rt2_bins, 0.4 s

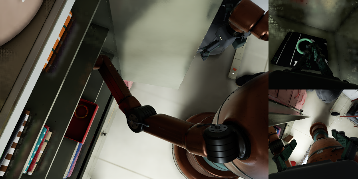R 348 63 428, 0 0 -100, 0 -100 0, 138. L 750 676 49, 56 58 -59, 71 -70 0, 9. Camera 79 533 1489, 24 -10 -97, -41 -91 -1

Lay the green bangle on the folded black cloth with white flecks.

0 128 128 128 128 128 128 0 129 129 126 127 131 128 201
